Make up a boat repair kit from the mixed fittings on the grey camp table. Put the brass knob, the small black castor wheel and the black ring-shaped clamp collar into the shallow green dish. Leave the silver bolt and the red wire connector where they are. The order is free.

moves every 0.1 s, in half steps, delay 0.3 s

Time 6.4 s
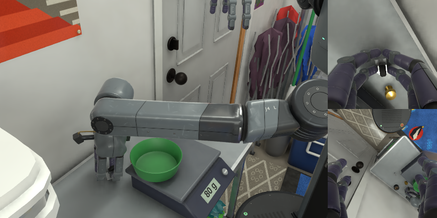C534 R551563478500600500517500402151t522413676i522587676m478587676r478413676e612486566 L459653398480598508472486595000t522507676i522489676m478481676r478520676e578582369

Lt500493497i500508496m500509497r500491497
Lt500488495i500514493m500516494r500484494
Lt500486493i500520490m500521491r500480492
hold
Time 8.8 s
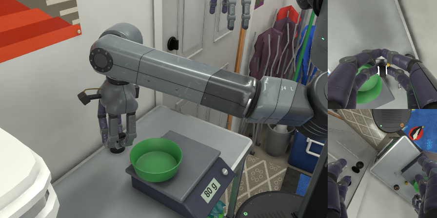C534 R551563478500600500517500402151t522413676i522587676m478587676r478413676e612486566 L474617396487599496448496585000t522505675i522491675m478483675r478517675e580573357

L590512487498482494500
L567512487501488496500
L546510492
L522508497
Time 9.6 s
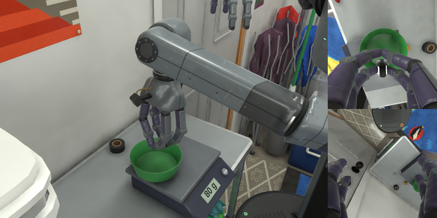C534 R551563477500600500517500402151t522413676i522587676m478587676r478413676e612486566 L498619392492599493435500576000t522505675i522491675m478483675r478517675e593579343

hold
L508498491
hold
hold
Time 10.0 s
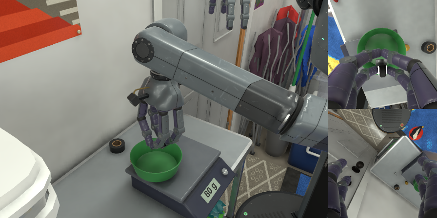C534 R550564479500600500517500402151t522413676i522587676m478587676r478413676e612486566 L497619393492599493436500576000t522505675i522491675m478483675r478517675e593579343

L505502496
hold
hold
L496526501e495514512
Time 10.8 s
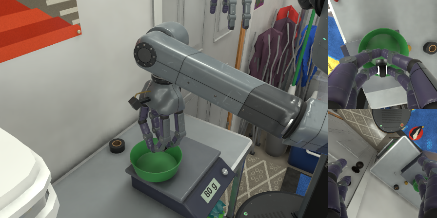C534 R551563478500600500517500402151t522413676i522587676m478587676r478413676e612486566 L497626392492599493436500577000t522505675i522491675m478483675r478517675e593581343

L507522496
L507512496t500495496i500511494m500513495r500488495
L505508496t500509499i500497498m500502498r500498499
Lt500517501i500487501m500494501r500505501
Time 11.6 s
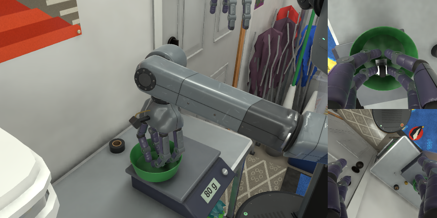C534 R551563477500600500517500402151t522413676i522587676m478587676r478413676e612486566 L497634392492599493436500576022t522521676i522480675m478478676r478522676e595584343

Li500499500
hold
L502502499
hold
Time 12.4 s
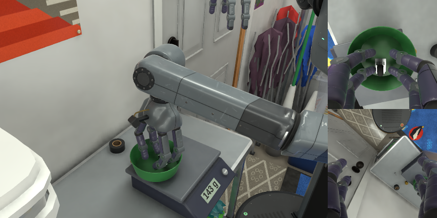C534 R551563478500600500517500402151t522413676i522587676m478587676r478413676e612486566 L497634393492599493436500576027t522523676i522477676m478476676r478524676e595584343

L500438500500498500500t500505500i500495500m500496500r500504500
L499420503500490500500t500513500i500487500m500488500r500513500
L498422507502482499500t500514500i500485500m500486500r500515500
L490438516504474499500t500510500i500489500r500511500
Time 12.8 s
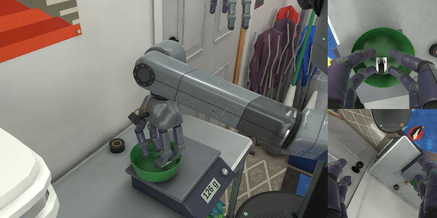C534 R551563478500600500517500402151t522413676i522587676m478587676r478413676e612486566 L497627392492599493435500576029t522524676i522476676m478476676r478524676e593582343

L482462524503468497500e462466533
L476482531503464497500e462468539
L475492533504464499500
L477502532506464498500
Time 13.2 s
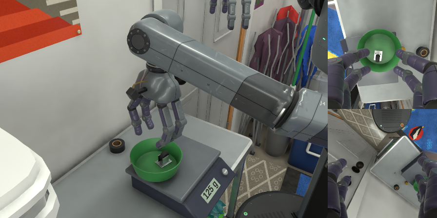C534 R551563478500600500517500402151t522413676i522587676m478587676r478413676e612486566 L493613397495600494420500560057t522538676i522462676m478462676r478538676e588576347

L478508532506464500500
L478514530506464500500
L477518526506464500500
L477520526507464502500
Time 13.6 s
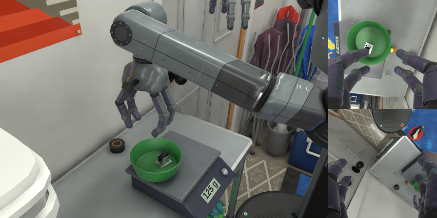C534 R551564478500600500517500402151t522413676i522587676m478587676r478413676e612486566 L488613404498600496408499538057t522538676i522461676m478462676r478538676e582573356

L479520527505464503500
L479522527505464503500
L477522528505466503500
L479524527505466503500
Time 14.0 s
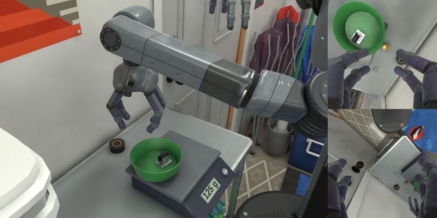C534 R551563478500600500517500402151t522413676i522587676m478587676r478413676e612486566 L481618411498600500400498507058t522538676i522461676m478462676r478538676e578574363

L479526527506464505500
L477528526508464504500
L477528526506464505500
L479528526506464505500
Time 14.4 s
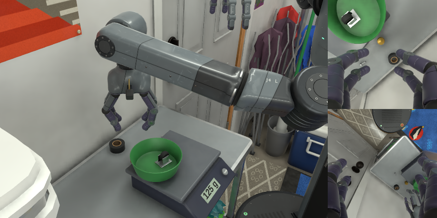C534 R551563478500600500517500402151t522413676i522587676m478587676r478413676e612486566 L476623417497600503401497484058t522538676i522461676m478462676r478538676e576575370

L480528523506464505500
L482528522504464507500
L484530522504466507500
L483536520504468505500
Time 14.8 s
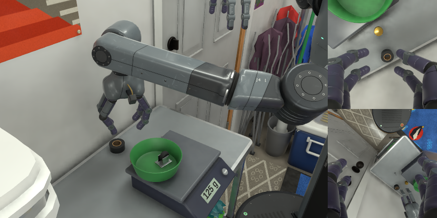C534 R551564478500600500517500402151t522413676i522587676m478587676r478413676e612486566 L470630424493600506411497454058t522538676i522461676m478462676r478538676e574576376

L483540518504470505500
L488540514504478505500
L494536506501490504500
L499520503501496502500
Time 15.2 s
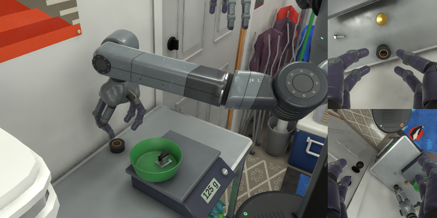C534 R551563478500600500517500402151t522413676i522587676m478587676r478413676e612485565 L465637428488599506424495436058t522538676i522461676m478462676r478538676e573578382

L504506499
hold
hold
L503520495
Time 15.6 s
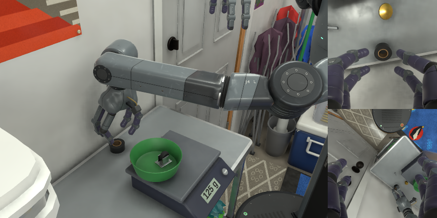C534 R551564478500600500517500402151t522413676i522587676m478587676r478413676e612485565 L464642430487599507427495431058t522538676i522461676m478462676r478538676e573579384

L500544494t500496500i500504500m500504500r500496500
L499548498t500495500i500505500m500505500r500495500
L501540502t500495500i500505500m500505500r500495500
L502530499t500495500i500505500m500505500r500495500
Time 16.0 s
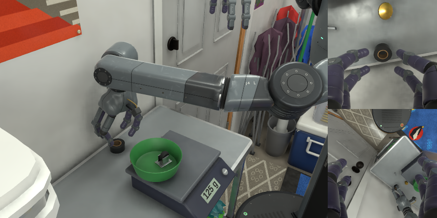C534 R551563478500600500517500402151t522413676i522587676m478587676r478413676e612485565 L463648429487599507427495432054t522536676i522463676m478463676r478537676e573580385

L504522499t500495500i500505500m500505500r500495500
L506512498t500495500i500505500m500505500r500495500
L508506498t500495500i500505500m500505500r500495500
Lt500495500i500505500m500505500r500495500
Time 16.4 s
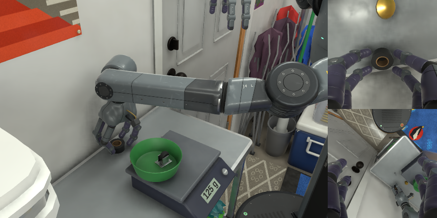C534 R551563478500600500517500402151t522413676i522587676m478587676r478413676e612485565 L462653429487599507427495432043t522531676i522468676m478468676r478531676e573581388

Lt500495500i500505500m500505500r500495500
Lt500495500i500505500m500505500r500495500
Lt500498499i500503499m500503499r500497499
Lt500494498i500510497m500510497r500489497
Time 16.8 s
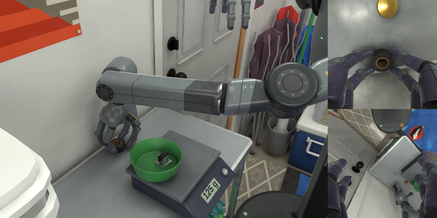C534 R551563478500600500517500402151t522413676i522587676m478587676r478413676e612485565 L463654430487599507427495432033t522525676i522473676m478474676r478526676e573581387

L504502499t500489495i500517494m500518493r500482493
Lt500487496i500519494m500520493r500480493
L504500499i500518494m500518493
Lt500488496r500483494
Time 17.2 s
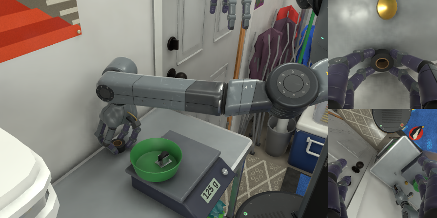C534 R551563478500600500517500402151t522413676i522587676m478587676r478413676e612485565 L463654429487599507427495432029t522523675i522475675m478476675r478524676e573581388

hold
L506494498m500517494
L509468495e495492510
L514438491
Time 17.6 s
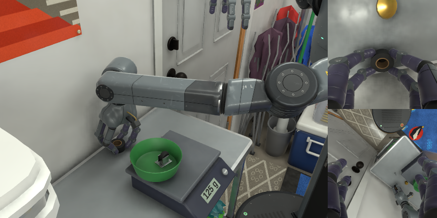C534 R551563478500600500517500402151t522413676i522587676m478587676r478413676e612485565 L463654429487599506427495432028t523522675i522476675m478477675r478523675e573581388

L529418478500502500500
L543412464500504500500
L552416446496504501500
L558424436490502503500
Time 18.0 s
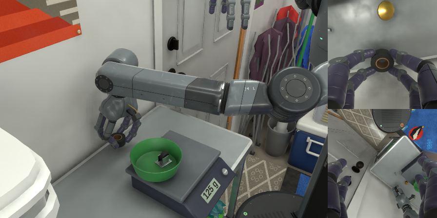C534 R550564478500600500517500402151t522413676i522587676m478587676r478413676e612486565 L466640427486599506427494432027t523522675i522476675m478477675r478523675e575582381

L558430430485502505500
L556436430481502506500
L553446427479502507500
L550460424478500505500
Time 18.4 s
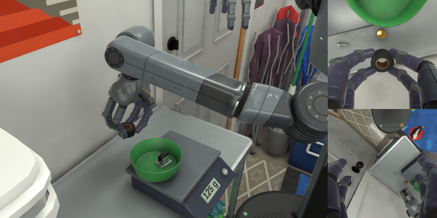C534 R551563477500600500517500402151t522413676i522587676m478587676r478413676e612486565 L478624413482598498426485435027t523522675i522476675m478477675r478523675e581582363

L549480422480498504500
L548500426483498505500
L540514441489498504500
L528518462494500500500
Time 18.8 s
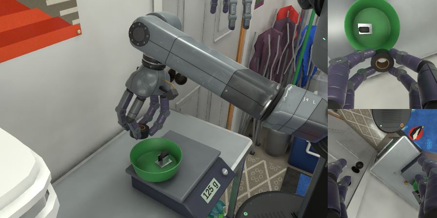C534 R551563478500600500517500402151t522413676i522587676m478587676r478413676e612486566 L489616396476596483427471438027t523522675i522476675m478477675r478523675e589579348

L515514481
L506506494
hold
hold
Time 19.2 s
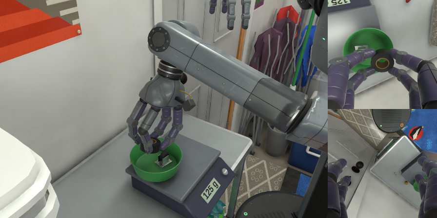C534 R551563478500600500517500402151t522413676i522587676m478587676r478413676e612486566 L493619389475595479428467439027t523522675i522476675m478477675r478523675e595580341

L500528500
L497556499
L499560498e503526510
L501546497t498488495i501517494m501516494r501483493
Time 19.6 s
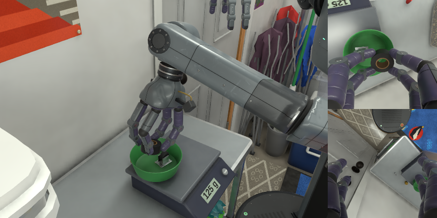C534 R551563478500600500517500402151t522413676i522587676m478587676r478413676e612486566 L493623389476595479427468439027t523522675i522476675m478477675r478523675e595581341

L503536497i501517494m501516494r501483493
L505524496t499491497i501513496m501513496r501487496
L506514498t500497499i500505499m500505499r500496499
L504506501t501501500i500499500m500499500r500501500
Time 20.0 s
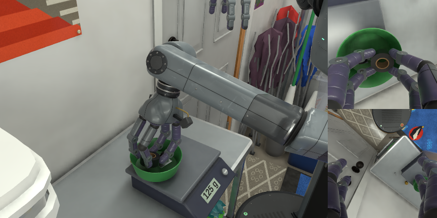C534 R551564478500600500517500402151t522413676i522587676m478587676r478413676e612486566 L492632389476595479427468439027t523522675i522476675m478477675r478522675e597586342

Lt500502500i500498500m500498500r500502500
Lt500503500i500497500m500497500r500503500
Lt500504500i500496500m500496500r500504500
Lt500504500r500504500
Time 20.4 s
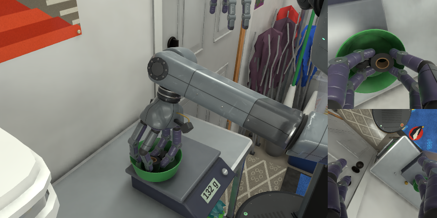C534 R551563478500600500517500402151t522413676i522587676m478587676r478413676e612486566 L493634389475595479427468439032t523524675i522473675m478475675r478525675e597586342

Lm500498500
L501496497i500500499
L503474497i500501500
L504450499t499504500i500497500m500496500r500504500
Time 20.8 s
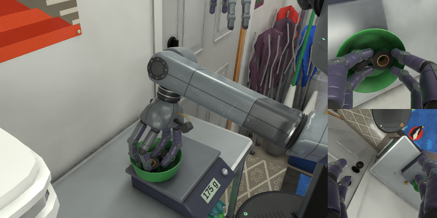C534 R551563478500600500517500402151t522413676i522587676m478587676r478413676e612486566 L493634389475595479427468439039t523529675i522470676m478471675r478529675e597586342

L502440506
L495444518m500496500
L477454541506498494500t500502500
L457466564515498489500i500499501
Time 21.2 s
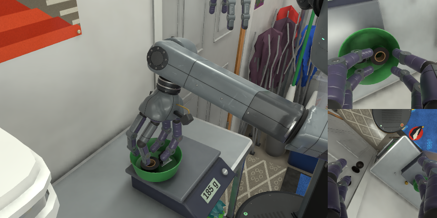C534 R551563478500600500517500402151t522413676i522587676m478587676r478413676e612486566 L493625390475595479427468439044t523532675i522469675m478469675r478532675e595583342

L447486577521498485500m500499501
L444508576522498483500r500501500
L454538560522498485500
L467564542523496487500
